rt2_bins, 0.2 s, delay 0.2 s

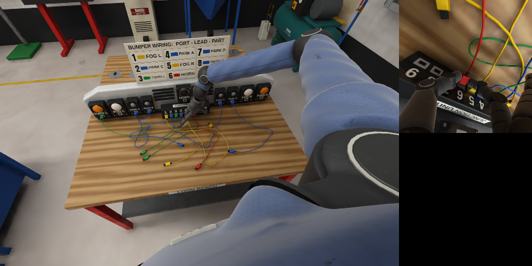R 824 -410 904, 31 3 -95, -21 98 -3, 68, tips 0 -20 179, 15 126 155, -15 15 179. Base. Head -30 53. Camera 120 -47 1751, 52 -30 -80, -51 -86 0

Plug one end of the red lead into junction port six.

0 128 128 128 128 128 128 166 128 132 126 128 128 128 128 130 127 128 128 128 128 128
